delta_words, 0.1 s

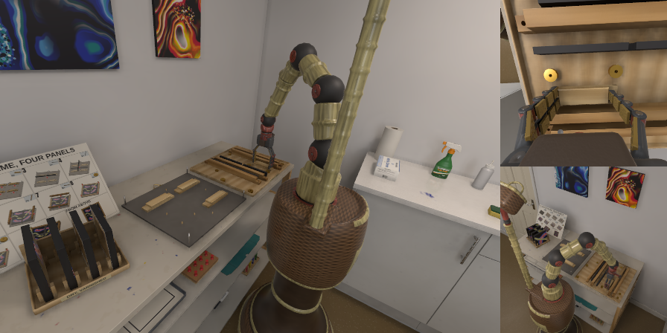R 139 625 1312, 0 100 0, -86 0 52, 101. Base. Camera 1515, 5 45 89, 99 -10 0

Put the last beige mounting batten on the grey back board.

R left 2 up 36 near 3 cw 1 close 11
